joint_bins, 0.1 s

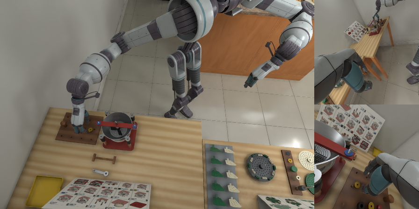R joints -38 19 80 101 59 -63 -8, -31 -877 93, 0 -1 -100, 61 -79 1, 33, tips 22 31 153, 34 85 154, 9 85 154. L joints 77 52 -75 133 85 -60 -15, 414 23 225, -2 -2 -100, 2 100 -2, 23, tips 21 -28 153, 22 -88 154, 9 -54 93. Torso joints 545. Base. Camera 552 -855 1113, -36 34 -87, 64 77 3

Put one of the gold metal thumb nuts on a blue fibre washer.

130 126 125 128 126 131 127 71 128 128 128 128 128 128 128 128 128 128 128 128 128 128 128 128 50 128 128 128 128 128 128 128 128 128 128 128 128 128
